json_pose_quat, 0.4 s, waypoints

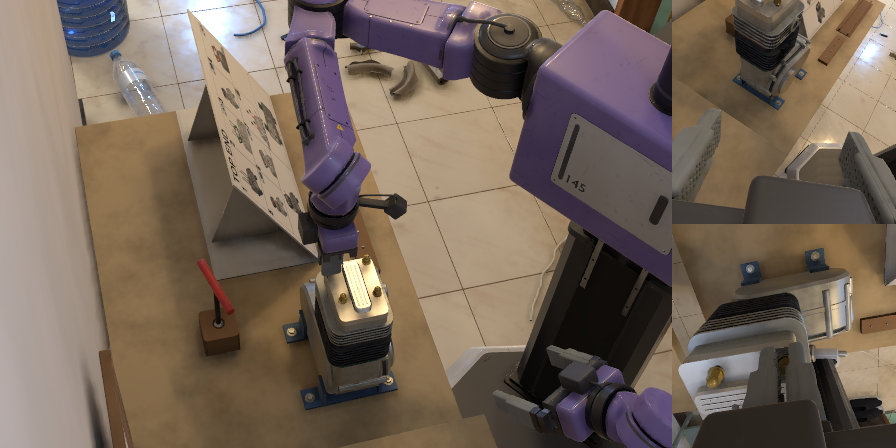R 407 -278 308, 0 0 -100, -55 -83 0, 9. L 395 63 365, -10 -80 -59, -99 13 0, 94. Base. Camera 1100 269 1592, -47 -37 -80, -66 75 5
{"right": {"position": [0.407, -0.278, 0.308], "rotation": [0.000, 0.958, -0.288, 0.000], "gripper": 0.009}, "left": {"position": [0.395, 0.063, 0.365], "rotation": [0.339, 0.588, -0.670, 0.299], "gripper": 0.094}, "base": [0.000, 0.000, 0.000]}

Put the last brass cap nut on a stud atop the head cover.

{"right": {"position": [0.407, -0.278, 0.309], "rotation": [0.000, 0.959, -0.285, -0.001], "gripper": 0.024}, "left": {"position": [0.395, 0.064, 0.364]}, "base": [0.000, 0.000, 0.001]}
